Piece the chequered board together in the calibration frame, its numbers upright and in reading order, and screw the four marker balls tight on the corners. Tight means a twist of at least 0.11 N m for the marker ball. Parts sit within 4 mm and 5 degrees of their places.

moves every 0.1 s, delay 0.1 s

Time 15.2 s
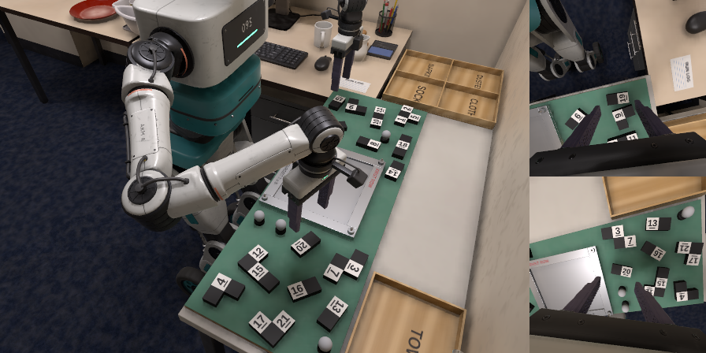C546 R522667379502600505424505435079e454618351 L561673521500600500554500584079e541601594

R500501498
hold
hold
R500509501
R499520501
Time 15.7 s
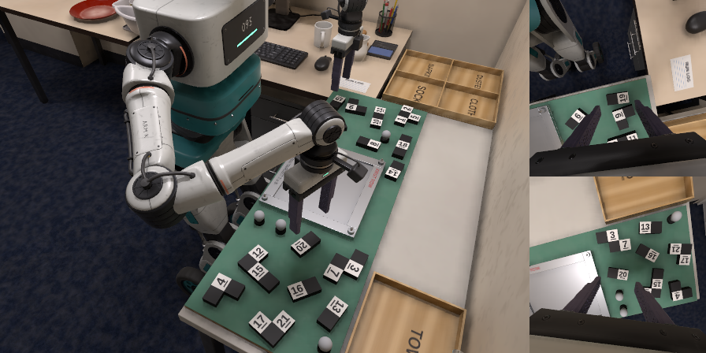C546 R523667378501600501423502436079e454618351 L561672521500600500554500584079e541601594

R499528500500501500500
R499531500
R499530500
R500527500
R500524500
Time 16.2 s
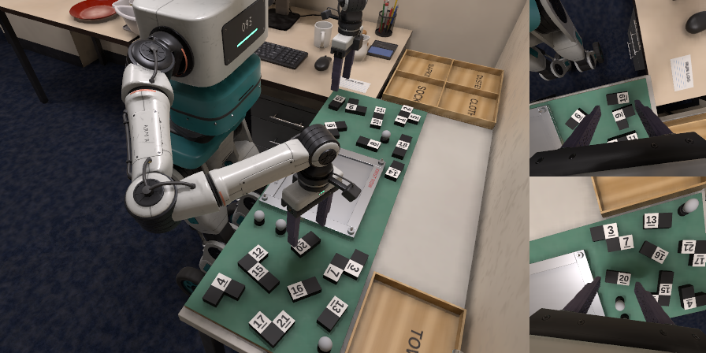C546 R522683378501600501422501437079e452624352 L561672521500600500554500584079e541601594

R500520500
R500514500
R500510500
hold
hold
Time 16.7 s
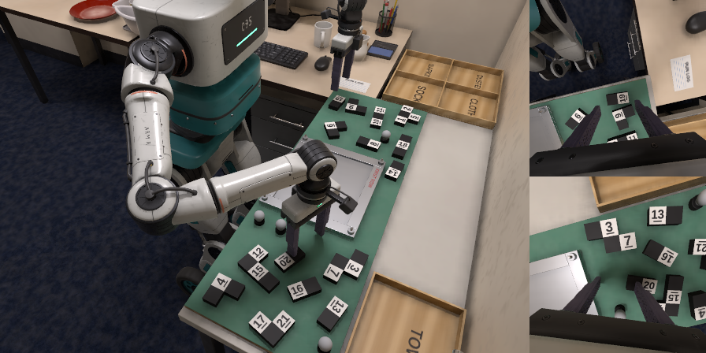C546 R522690378501600500422501437079e452626353 L561672522500600500554500584079e541600594

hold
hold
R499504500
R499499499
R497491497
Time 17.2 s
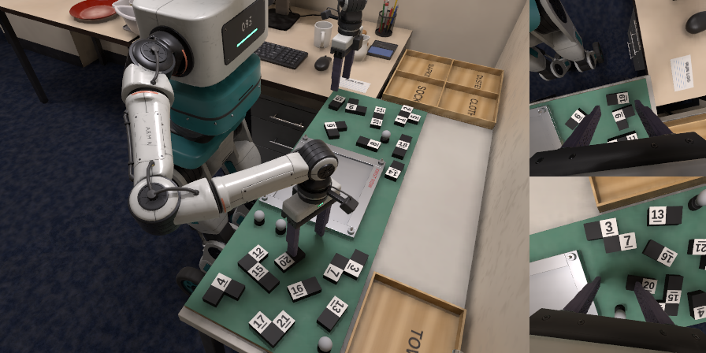C546 R522690378500600500422500437079e452626353 L561673521500600500554500584079e541601594

R494484495
R490485491
R488490489
R486496486
R485502486
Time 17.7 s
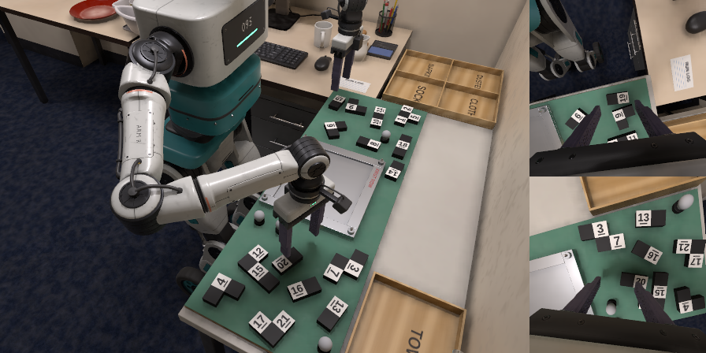C546 R516684372502600501422501437079e445622351 L561672521500600500554500584079e541601594

R488506488
R491508491500501500500
R495508495
R498506498
hold
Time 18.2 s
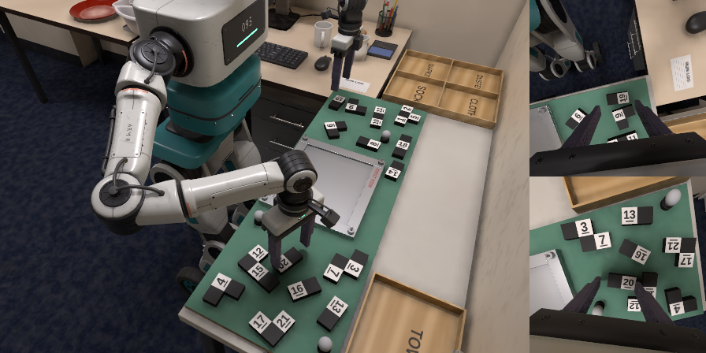C546 R512687368502600501422502438079e439621350 L561672521500600500554500584079e541601594

R500501500
hold
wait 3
R498501498
R497502496500499500500
R497502496
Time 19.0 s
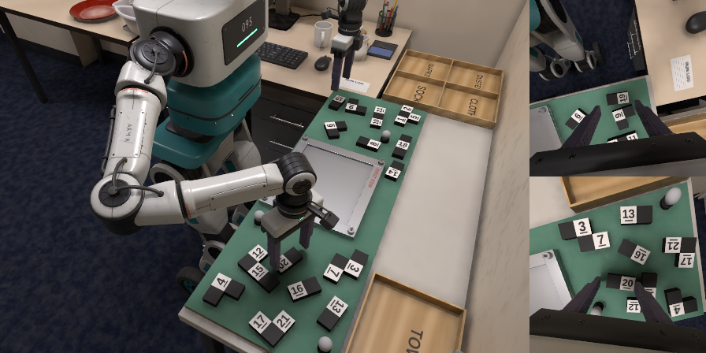C546 R512688368501600501422501438079e439621350 L561672521500600500554500584079e541601594

R498503498
R499505499
R500506500
R500505500
R500505500
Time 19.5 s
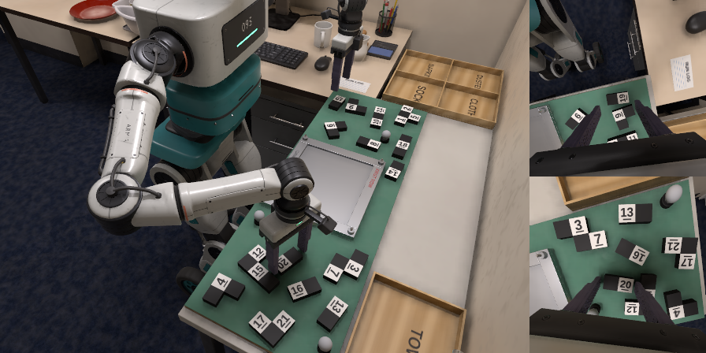C546 R511690367501600501422502437079e438621350 L561672521500600500554500584079e541601594

R500504500
R500502500
R500501500
hold
hold
R500500500500500500483
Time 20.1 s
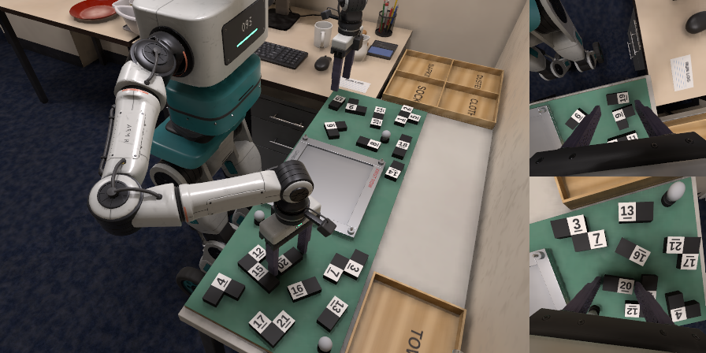C546 R511692367501600501422501437079e438622350 L561672521500600500554500584079e541601594

hold
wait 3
R500500500500500500495
hold
R500495500
R500487500
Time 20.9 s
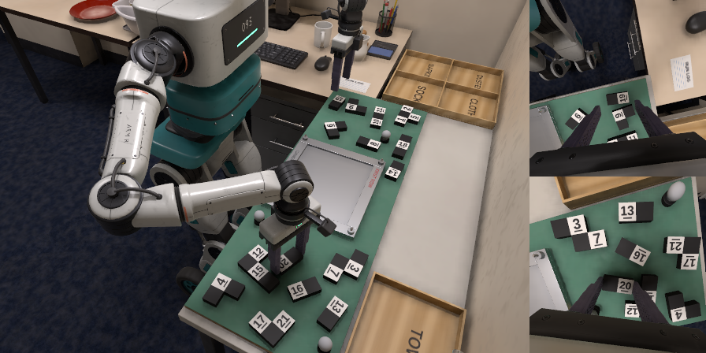C546 R511691367501600501422501437067e438621350 L561672521500600500554500584079e541601594

R500478502
R501471507500499501500
R502473516500497501500
R504480525500496500500
R506487531500495500500
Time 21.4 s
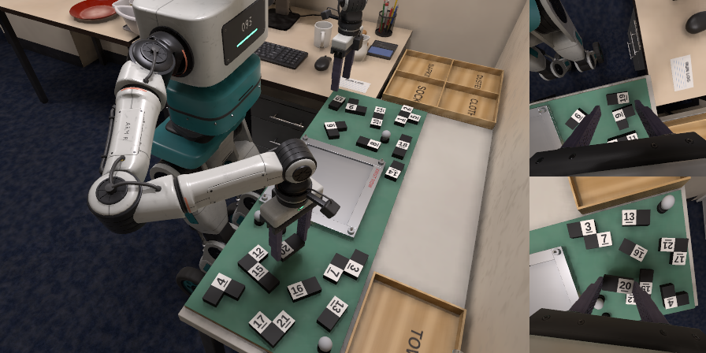C546 R511680370501600500424501436067e440619350 L561672521500600500554500584079e541601594

R506493534500495500500
R506498536500494501500e523504503
R506499537500494500500
R507499537501495500500
R507500536501495500500
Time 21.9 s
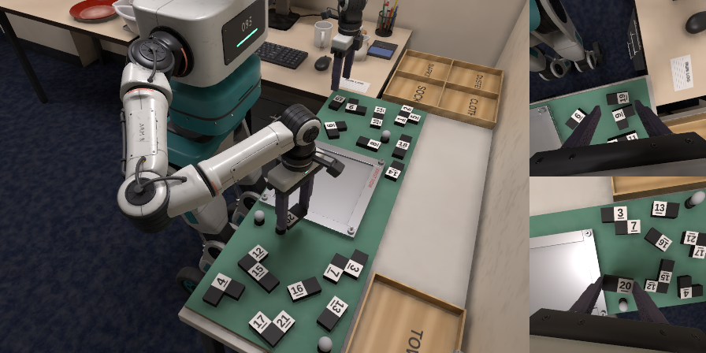C546 R515676391501600500431501427067e454622352 L561672521500600500554500584079e541600594

R507500536501494500500
R506500536500494500500e529499508
R506500536500494500500e530494508
R506500536501494500500e529496511
R506500536501495500500e529493512
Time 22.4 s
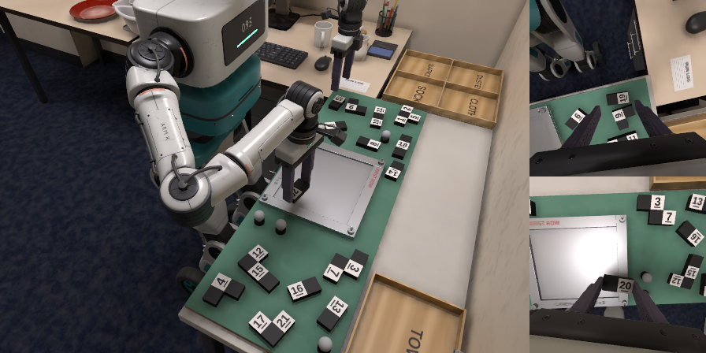C546 R518676411501600500440501420067e470622357 L561673521500600501554500584079e541601594

R506500536501495500500e530494514
R506501535500494500500
R506502535500494500500e529501519
R506504535501495500500e528494519
R506508535501495500500e525495520
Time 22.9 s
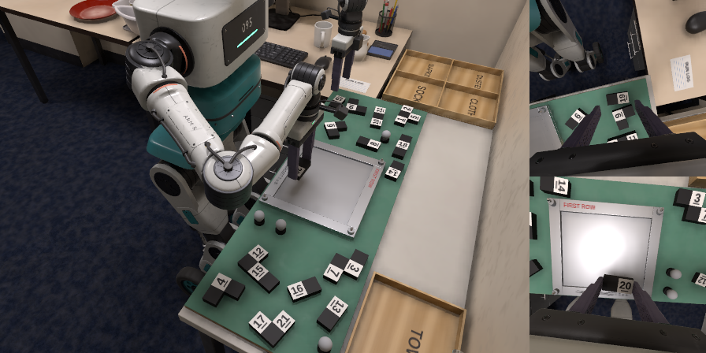C546 R521676429501600500448500415067e484621365 L561673521500600501554500584079e541601594

R505513529501496499500
R503518519501497499500
R502518510
R501513503
R500508501
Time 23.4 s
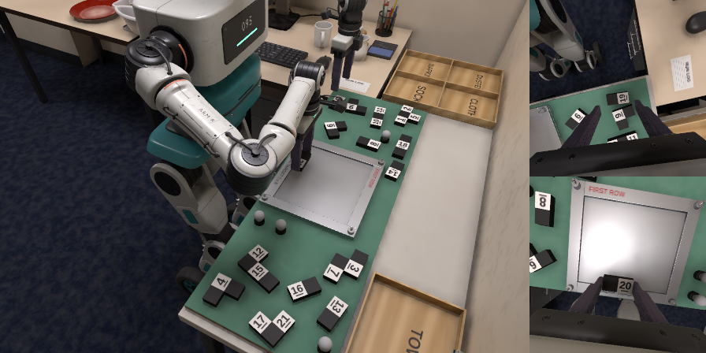C546 R523684442501600501453501412067e492623373 L561673521500600500554500584079e541600594

hold
hold
hold
R500501499499500500500
R499504499
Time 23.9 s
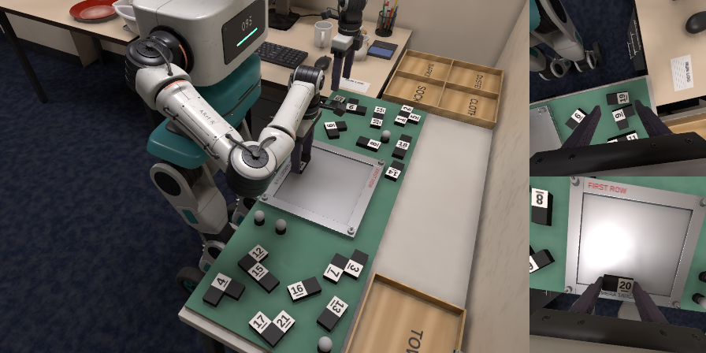C546 R523686442501600501453501412067e492624374 L561672521500600500554500584079e541600594

R499505500
R500505500
R500505500
R500505500
R499504500
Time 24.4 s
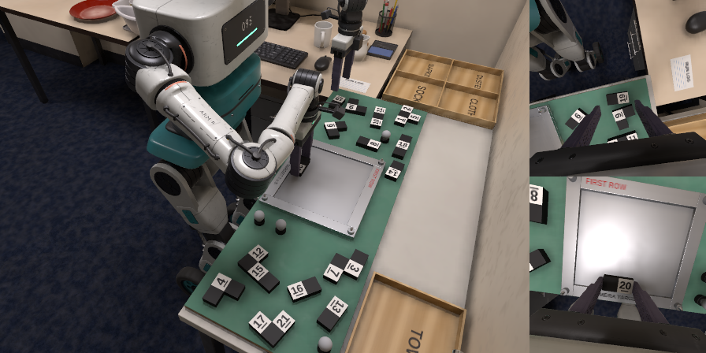C546 R523689442501600500453501412067e491625374 L561672521500600500554500584079e541600594

hold
R499501501
R499502501
hold
R500500500
hold
R500500500
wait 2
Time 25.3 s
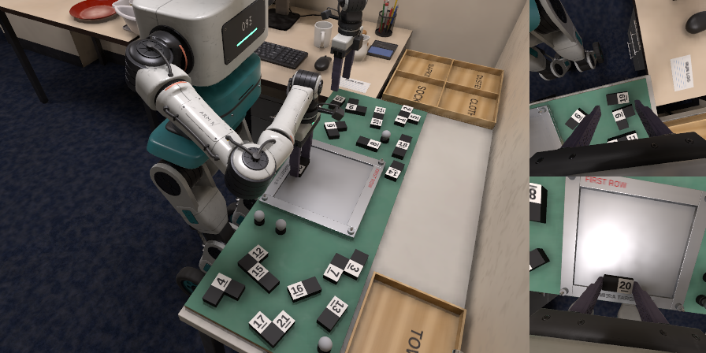C546 R522689442501600501453501412067e491626374 L561672521500600500554500584079e541600594

hold
R499500500500500500514
R499500500500500500511
hold
hold
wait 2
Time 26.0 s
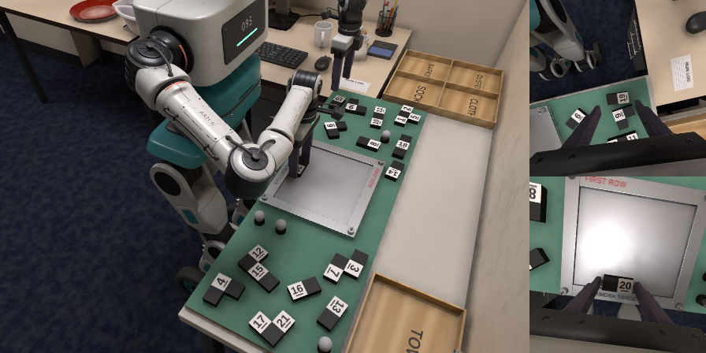C546 R522689442501600501453501412078e491626374 L561672521500600500554500584079e541600594

R500498500
R500490500
R500482498500498500500
R500478490500492500500
R499480482500486500500
R499486478500484500500
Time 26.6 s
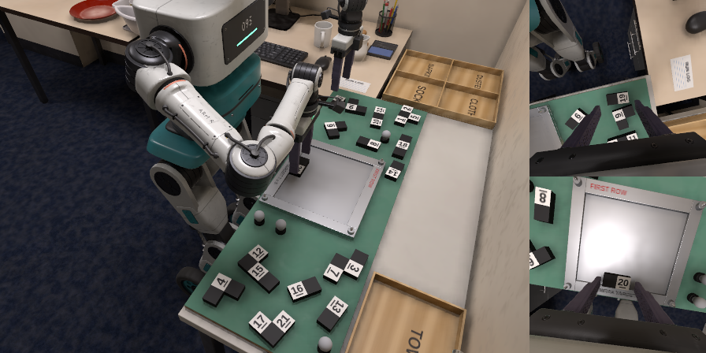C546 R522683441501600501458501409078e491622372 L561673521500600500554500584079e541600594

R499492476500483501500
R499495475500482501500
R499497475500482500500
R499498476500482500500
R499499476500482500500
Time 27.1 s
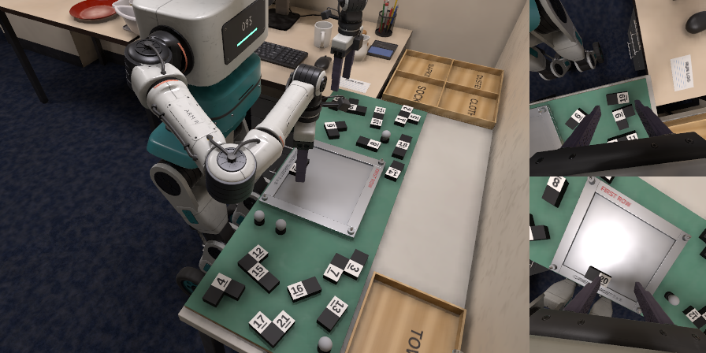C546 R521678426501600501494501400078e480616362 L561672521500600500554500584079e541600594

R499500476499482500500
R499500476499482500500
R499500476500482500500
R499500476500482500500
R498500475500482500500
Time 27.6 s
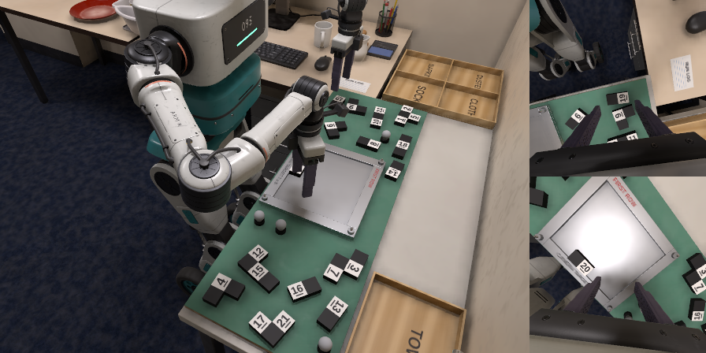C546 R521678413500600501525501403078e472614357 L561673521500600500554500584079e541600594

R498500475500483500500
R499500476500483500500
R499500476499482500500
R499500476499482500500
R499500476500482500500
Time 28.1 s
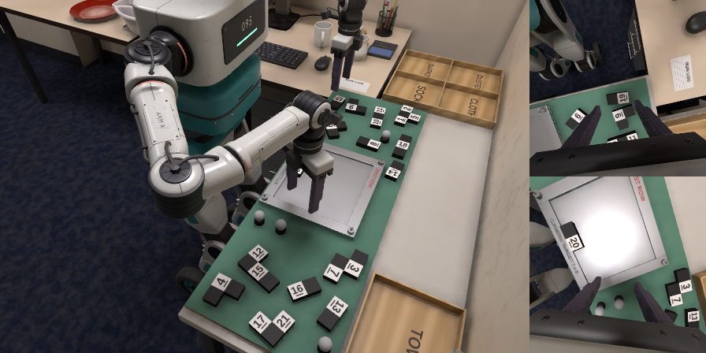C546 R520678398500600501559501419078e461612352 L561672521500600500554500584079e541600594

R499500476500482500500
R499500476500482500500
R499500476500482500500
R499500476500482500500
R499500476499482500500
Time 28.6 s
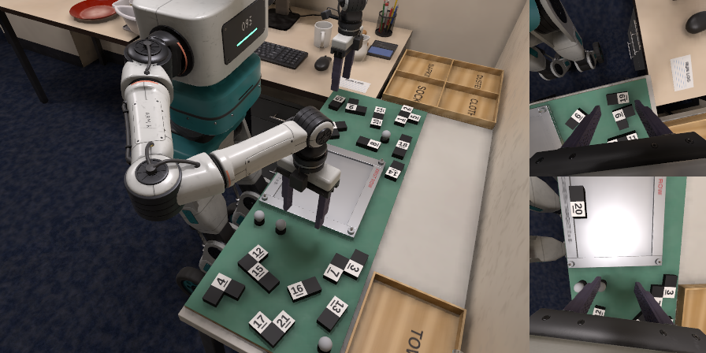C546 R520678384499600502583501444078e453610350 L561672521500600500554500584079e541600594

R499500476499482500500
R499500476500482500500
R498500476500483500500
R498500476500482500500
R499501475499482500500
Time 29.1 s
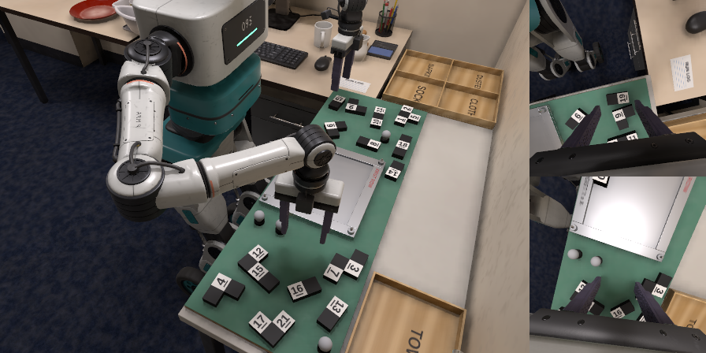C546 R519678371499600501597501475078e448609349 L561672521500600500554500584079e541600594

R499501475499482500500
R499502475500482500500
R499503476500482500500e495496499
R499504477500482500500
R499506477500482500500
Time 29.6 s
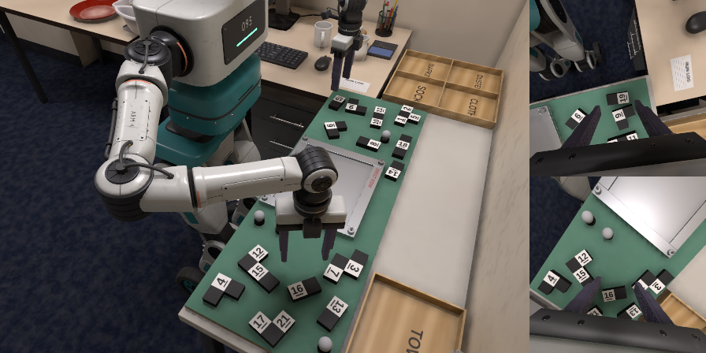C546 R519679357499600501599501510078e445608348 L561673521500600500554500584079e541601594

R499509477499483500500
R499514481499486500500
R499517486500490500500
R499516493500495500500
R500512499
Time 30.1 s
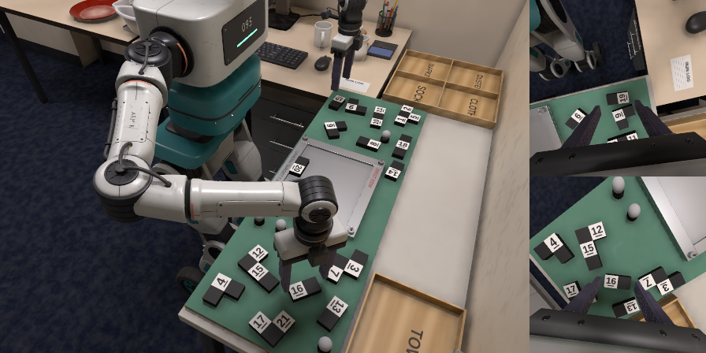C546 R519686347498600501594501535078e445610348 L561672521500600500554500584079e541601594

R500507501
hold
hold
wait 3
R501499499
hold
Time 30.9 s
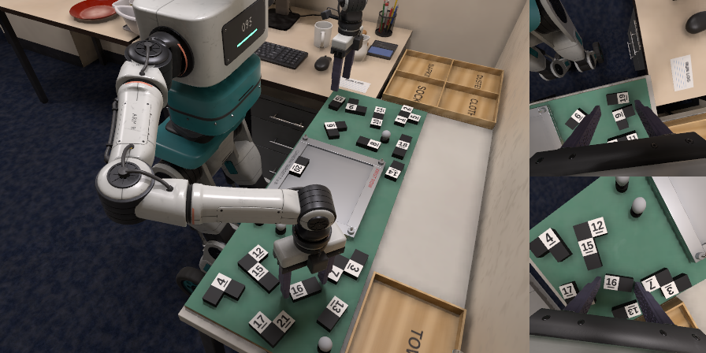C546 R519688347499600500593501536078e445611348 L561672521500600500554500584079e541601594

R501500500
hold
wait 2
R500503500
R501505501
R501506501
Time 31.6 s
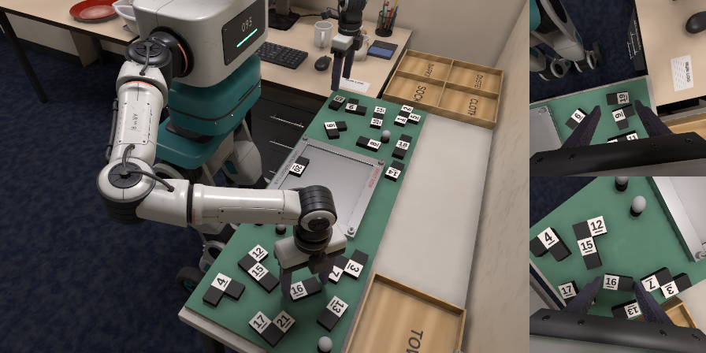C546 R519689347499600500593501536078e445611349 L561672521500600500554500584079e541601594

R500506500
R500505500
R500504500
hold
R500501500
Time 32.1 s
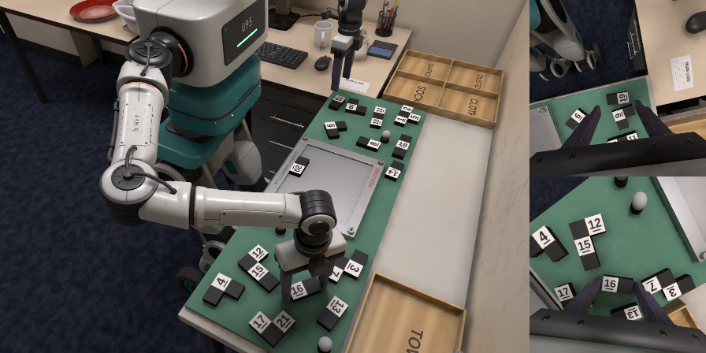C546 R520691347498600500593501536078e446612349 L561672521500600500554500584079e541601594

hold
hold
R500500500500500500484
hold
hold
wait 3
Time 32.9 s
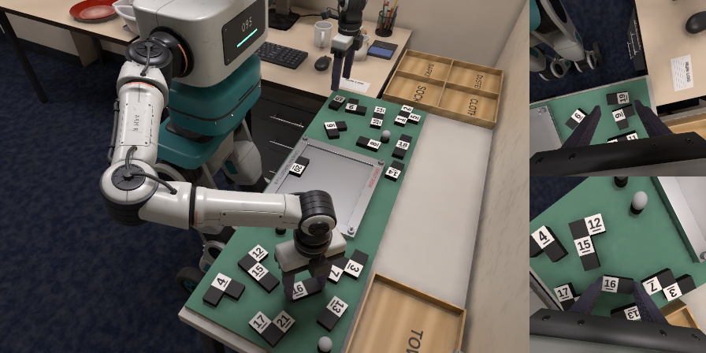C546 R520692347499600500593501536067e446612349 L561672521500600500554500584079e541601594

hold
R500500500500500500495
hold
R500494500
R500486500
R501477504500503500500
R501472510500508500500
R502475515500512500500
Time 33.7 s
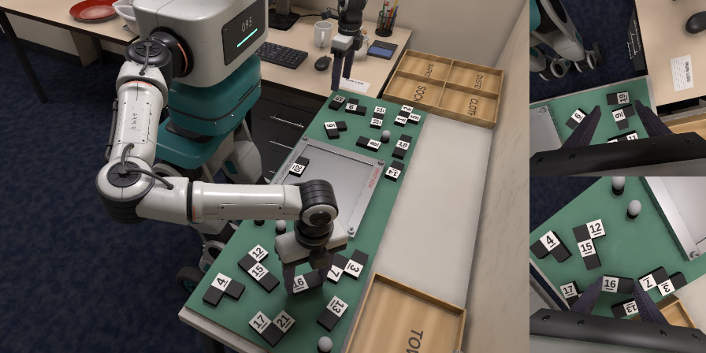C546 R520684348499600500595501532067e445610348 L561672521500600500554500584079e541601594

R503484520500516500500
R504490523500518500500
R503494524500518500500
R503496524500518500500
R503497524501518500500
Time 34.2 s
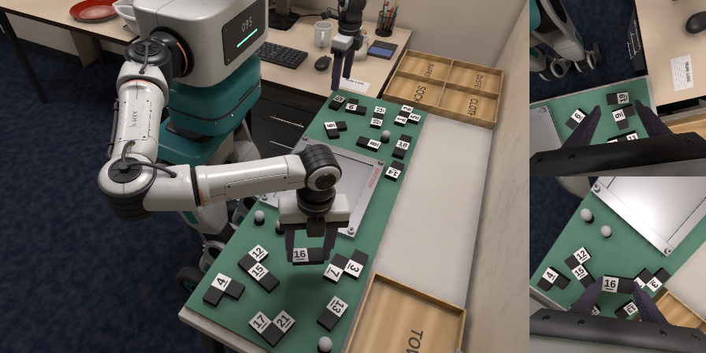C546 R521677361499600500600501497067e447608348 L561672521500600500554500584079e541601594

R503498523501518500500e509498501
R503499523500518500500
R503500524500518500500
R503500524501518500500
R503500524501519500500
